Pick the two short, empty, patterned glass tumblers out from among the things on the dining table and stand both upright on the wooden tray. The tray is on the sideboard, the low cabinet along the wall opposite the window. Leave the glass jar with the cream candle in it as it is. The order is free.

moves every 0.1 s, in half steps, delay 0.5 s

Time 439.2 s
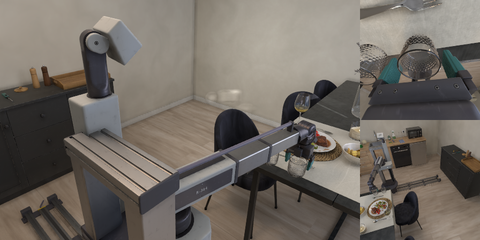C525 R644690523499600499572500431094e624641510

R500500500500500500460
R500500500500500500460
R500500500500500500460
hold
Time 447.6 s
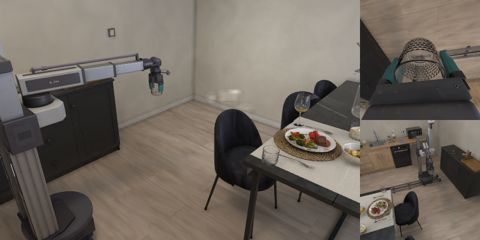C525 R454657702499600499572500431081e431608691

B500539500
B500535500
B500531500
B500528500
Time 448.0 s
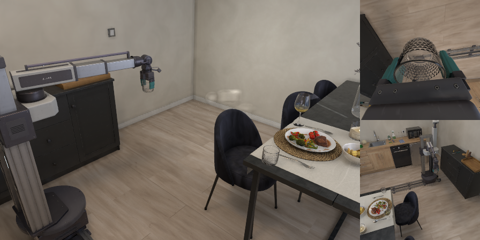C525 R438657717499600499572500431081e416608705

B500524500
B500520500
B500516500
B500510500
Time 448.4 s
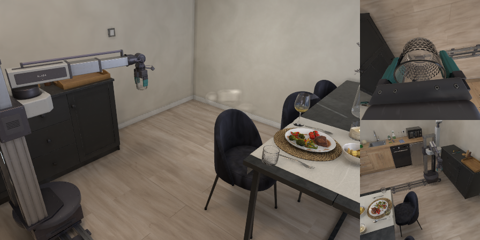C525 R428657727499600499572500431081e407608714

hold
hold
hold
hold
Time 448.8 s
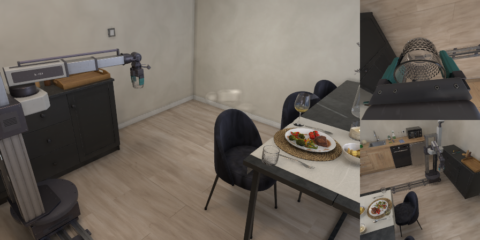C525 R420657734499600499572500431081e400608721

hold
hold
R494498504
R487498509
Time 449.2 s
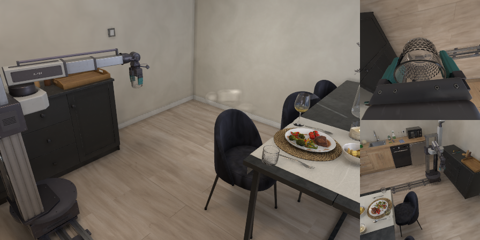C525 R418657736499600499572500431081e398608722

R475498518
R464500528
R447500539
R435500548
R420500559
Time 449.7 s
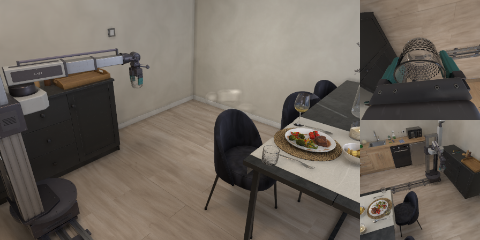C525 R418657736499600499572500431081e398607723

R414500565
R407500570
R407500574
R407500574
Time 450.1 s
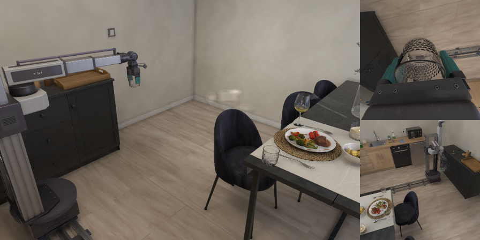C525 R410657742499600499572500431081e389607729

R407500570
R407500568
R405500568
R405500570
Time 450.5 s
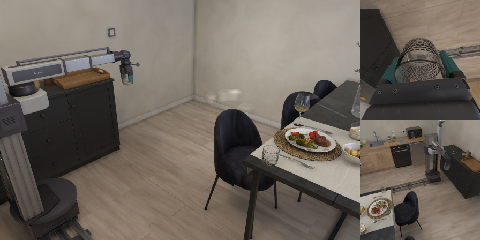C525 R393657755499600499572500430081e373607740

R405500572
R407500572
R407500570
R407500568
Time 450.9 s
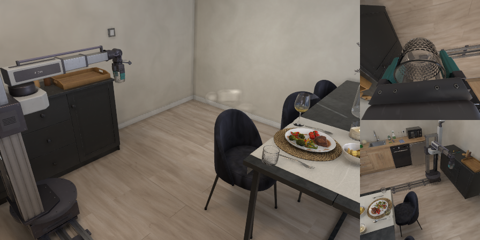C525 R375657768499600499572500430081e358607751

R409500568
R405500568
R401500570
R401500570
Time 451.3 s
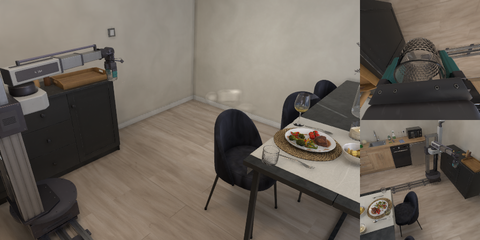C525 R357657782499600499572500430081e342607764

R405500570
R407500570
R407500570
R405500572
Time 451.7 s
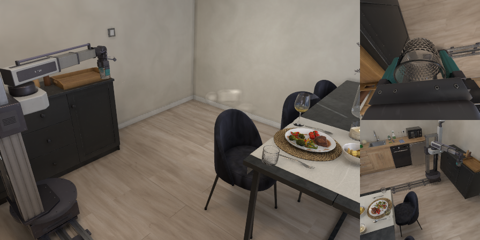C525 R339657796499600499572500430081e327607775

R405500572
R405500570
R405500570
R405500572
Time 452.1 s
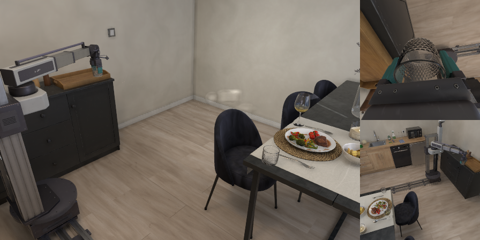C525 R320657809499600499572500430081e311607788

R407500572
R413500567
R426500555
R441500544
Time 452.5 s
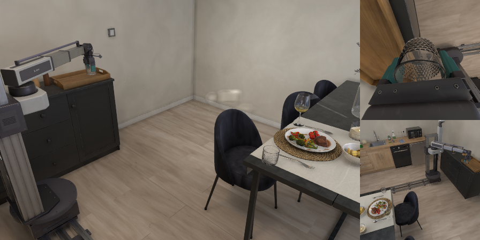C525 R302657823499600499572500431081e295607801

R454500535
R468500522
R481500513
R492500505
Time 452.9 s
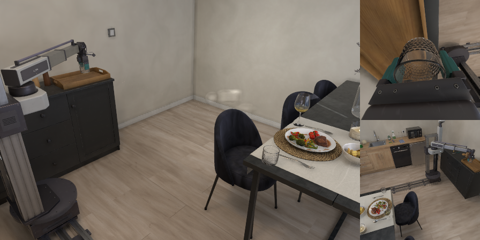C525 R285657836499600499572500431081e281607814

hold
hold
hold
hold
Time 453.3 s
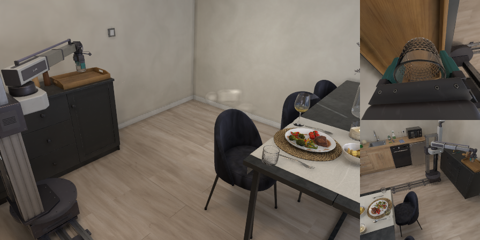C525 R276657842499600499572500431081e275607819

hold
R500510500e500510500
R500524500e500526500
R500542500e500540500
R500556500e500548500
R500564500e500550500
R500560500e500550500
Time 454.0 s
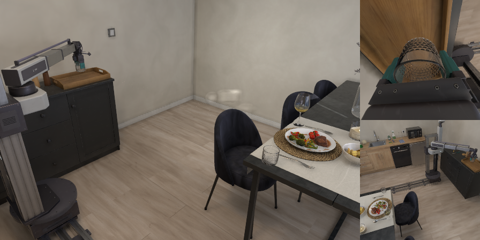C525 R276657843499600499572500431081e275608819

R500562500e500550500
R500562500e500550500
R500560500e500550500
R500550500e500550500
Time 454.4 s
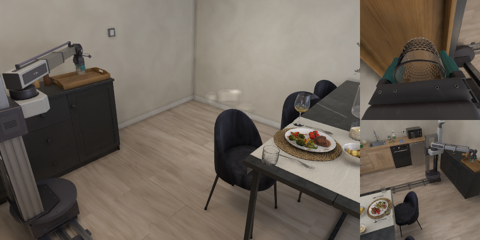C525 R276665843499600499572500431081e275616819

R500534500e500534500
hold
hold
hold
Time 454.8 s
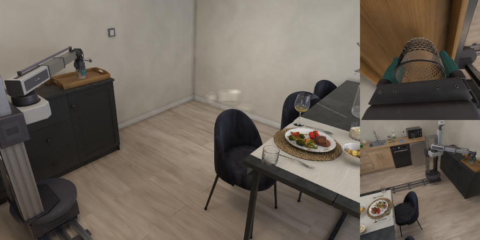C525 R276674843499600499572500431081e275624819

hold
R500500498500500500514
hold
hold
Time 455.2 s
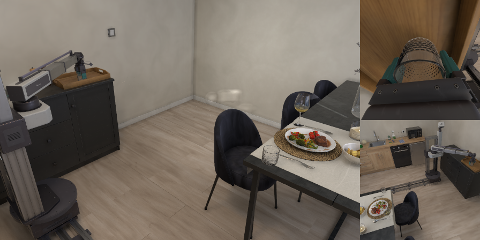C525 R276681843499600499572500431081e275631819

hold
hold
hold
hold
hold
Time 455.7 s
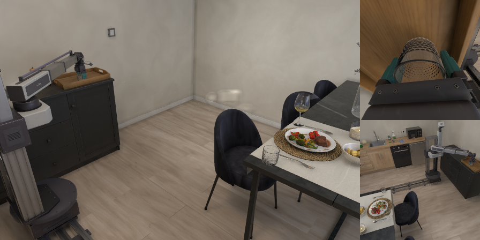C525 R276681843499600499572500431094e275631819

hold
R500490500e500490500
R500474500e500474500
R500456500e500460500
R500442500e500450500
R500434500e500450500
R500436500e500450500
R500438500e500450500
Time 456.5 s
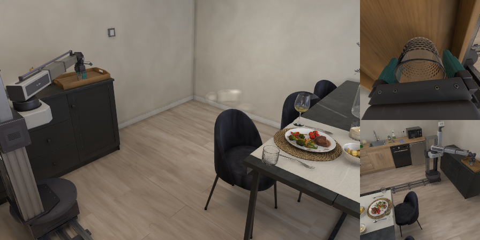C525 R276680843499600499572500431094e275630819

R498442500e500450500
R498456500e500456500
hold
hold
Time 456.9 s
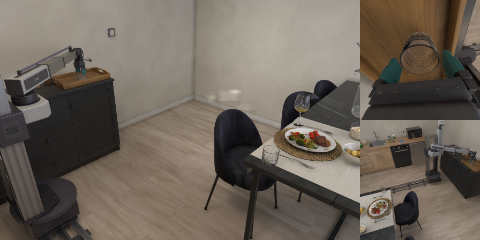C525 R276670843499600499572500431094e275621819

R500502502
hold
hold
hold
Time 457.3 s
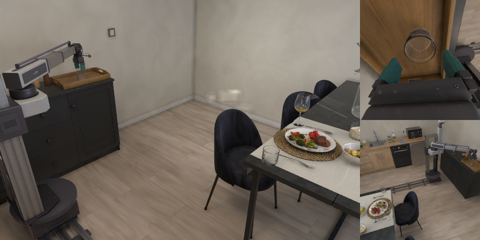C525 R276660843499600499572500431094e274611819

B500498500
B500495500
B500491500
B500486500
B500481500
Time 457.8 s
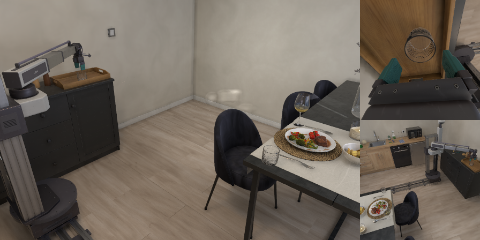C525 R275661843499600499572500431094e274611819

R502498498 B500477500
B500472500
B500468500
B500464500
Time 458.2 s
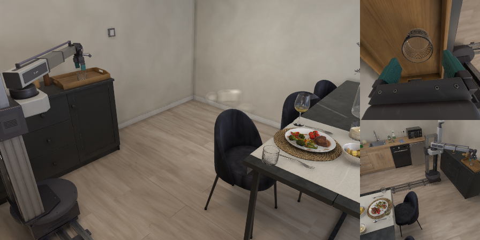C525 R278661841499600499572500431094e277611817

B500460500
B500455500
B500452500
B500448501
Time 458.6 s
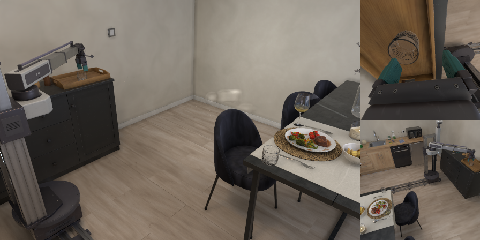C525 R286661833499600499572500431094e285611809

B500445501
B500441500
B501439500
B501435500
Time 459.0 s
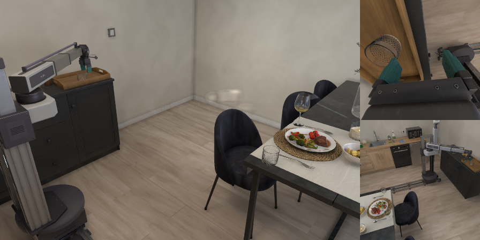C525 R300661820499600499572500431094e299611796

B500433500
B500431500
B500429500
B500427500
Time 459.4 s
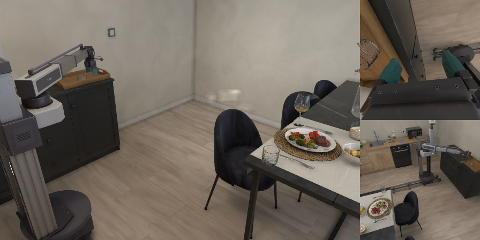C525 R317661804499600499572500431094e316611780

B500425500
B500425501
B500424501
B500422500
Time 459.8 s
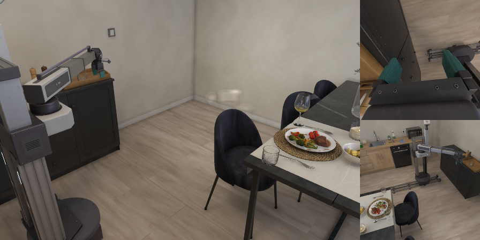C525 R338661784499600499572500431094e337611760

B500422500
B500422500
B500422500
B500422500
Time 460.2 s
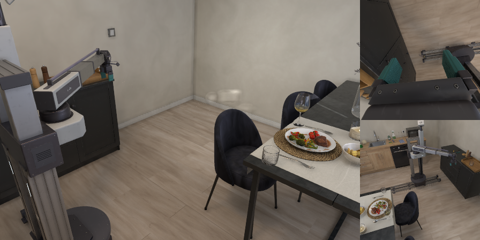C525 R361661762499600499572500431094e360611738

B500422501
B500423501
B500425500
B500428500
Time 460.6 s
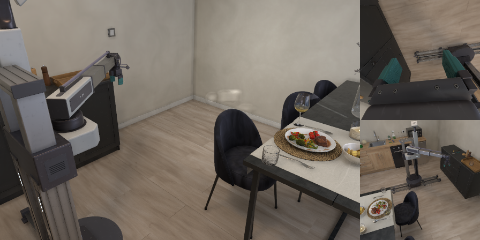C525 R382661742499600499572500431094e378611721

B500429500
B500431500
B500433500
B500436500
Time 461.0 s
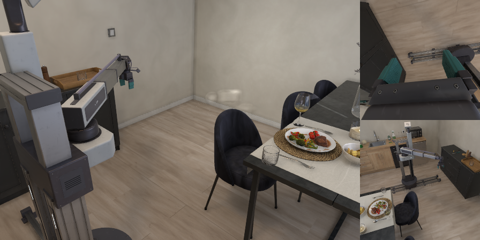C525 R408660717499600499572500431094e407611693

B500439500
B500442500
B500445501
B500448501
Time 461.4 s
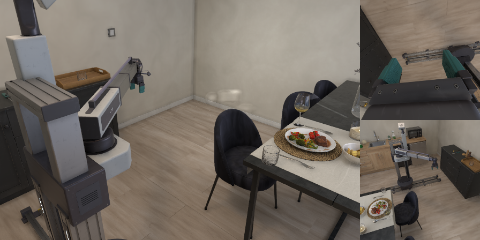C525 R429661697499600499572500431094e428611673

B500452500
B500456500
B500460500
B500464500
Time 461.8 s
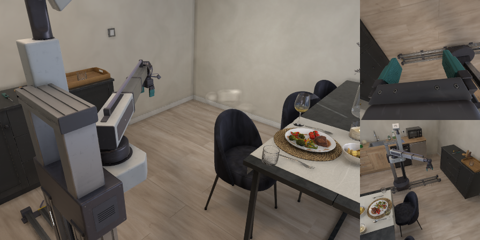C525 R447661680499600499572500431094e446611656

B500469500
B500473500
B500477500
B500482500
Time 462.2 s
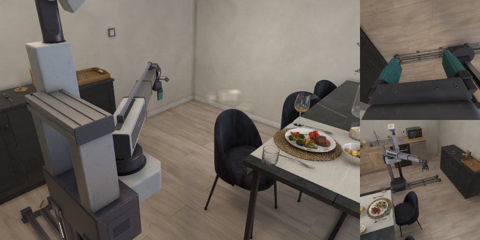C525 R461661667499600499572500431094e460611643

B500487500
B500492500
B500496500
hold
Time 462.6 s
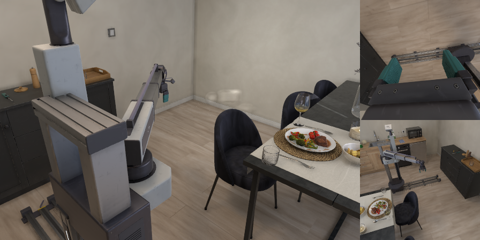C525 R470661659499600499572500431094e469611635

hold
hold
hold
R504500496
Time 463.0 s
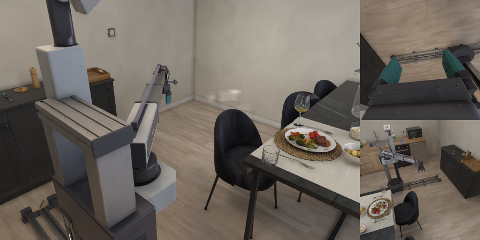C525 R472661656499600499572500431094e471611632

R511500491
R523500481
R536500472
R553500461
R567500452
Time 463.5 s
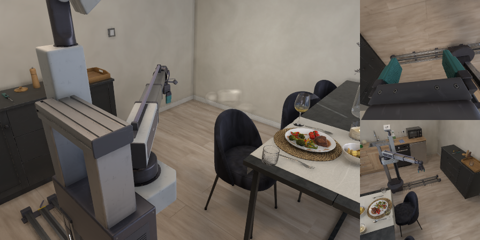C525 R472661656499600499572500431094e471611632

R578500445
R584500439
R586500435
R589500432
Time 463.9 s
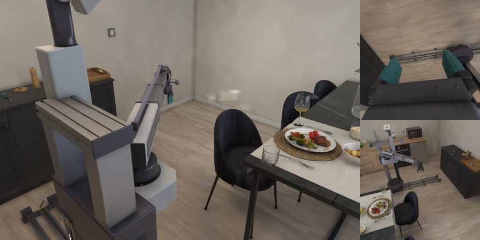C525 R477661652499600499572500431094e477611627

R591500432
R591500434
R591500434
R591500434
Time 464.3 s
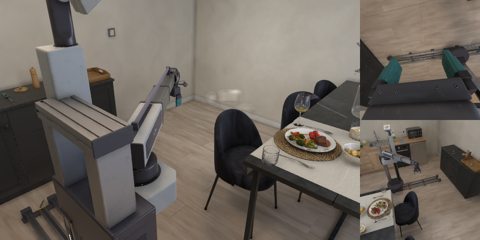C525 R492661641498600499572501431094e491611616

R591500432
R591500432
R591500430
R591500432
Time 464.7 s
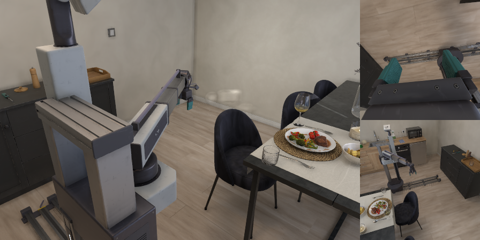C525 R510661628498600499572501431094e506611604

R591500434
R590500436
R589500434
R587500433
